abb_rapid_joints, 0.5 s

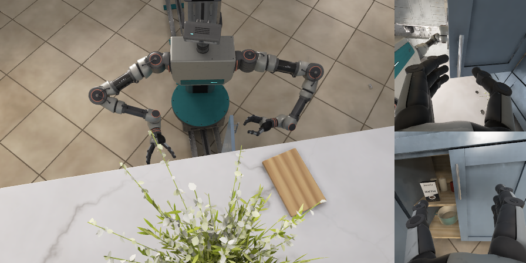R joints 72 65 -101 139 149 67 13, 573 -247 184, 98 19 0, 19 -98 0, 126, tips 0 -76 145, 23 74 147, 0 74 147, -23 74 147. L joints 89 83 -128 110 -160 -61 131, 377 272 158, 20 -97 13, 98 21 0, 46, tips 0 33 145, 23 -30 147, 0 -31 147, -23 -31 147. Torso joints 284. Base. Camera 1136 -69 1790, -41 2 -91, 3 100 1
T_ROB_R: MoveAbsJ [71.8,65.0,-100.9,138.9,148.8,66.7,12.9], vmax, fine, tool0;
T_ROB_R: g_MoveTo 126.1;
T_ROB_R: Set_thumb [0.0,-75.5,145.0];
T_ROB_R: Set_index [23.0,73.8,146.7];
T_ROB_R: Set_middle [0.0,73.8,146.7];
T_ROB_R: Set_ring [-23.0,73.8,146.7];
T_ROB_L: MoveAbsJ [88.9,83.1,-127.8,110.2,-159.8,-61.4,131.2], vmax, fine, tool0;
T_ROB_L: g_MoveTo 46.0;
T_ROB_L: Set_thumb [0.0,32.7,145.1];
T_ROB_L: Set_index [23.0,-30.5,146.5];
T_ROB_L: Set_middle [0.0,-31.0,146.8];
T_ROB_L: Set_ring [-23.0,-30.5,146.6];
Set_torso [284.0];
Set_base [0.0,0.0,0.0];

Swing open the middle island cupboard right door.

T_ROB_R: MoveAbsJ [72.1,62.8,-100.0,136.3,150.2,66.6,12.7], vmax, fine, tool0;
T_ROB_R: g_MoveTo 109.2;
T_ROB_R: Set_thumb [0.0,-62.8,145.1];
T_ROB_R: Set_index [23.0,61.1,146.8];
T_ROB_R: Set_middle [0.0,61.1,146.8];
T_ROB_R: Set_ring [-23.0,61.1,146.8];
T_ROB_L: MoveAbsJ [88.9,83.1,-127.9,110.2,-159.8,-61.4,131.2], vmax, fine, tool0;
T_ROB_L: g_MoveTo 46.7;
T_ROB_L: Set_thumb [0.0,33.3,144.4];
T_ROB_L: Set_index [23.0,-30.5,146.6];
T_ROB_L: Set_middle [0.0,-30.5,146.8];
T_ROB_L: Set_ring [-23.0,-30.5,146.7];
